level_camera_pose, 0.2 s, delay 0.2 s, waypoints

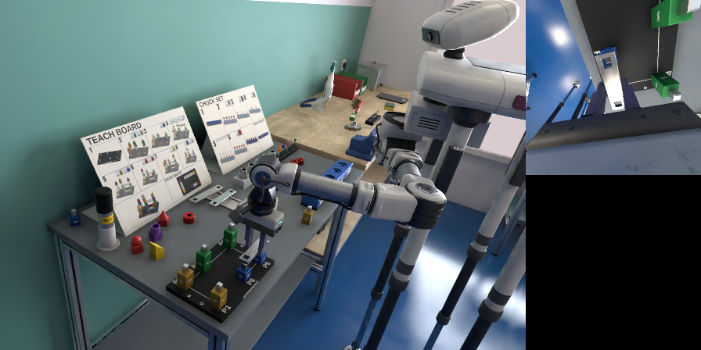R 53 609 749, 0 100 0, -87 -1 50, 27. Base. Camera 1579, 6 47 88, 99 -12 0
R513652437500600500413499550027 B500500500

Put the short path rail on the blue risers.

R513654438500600500413500550000
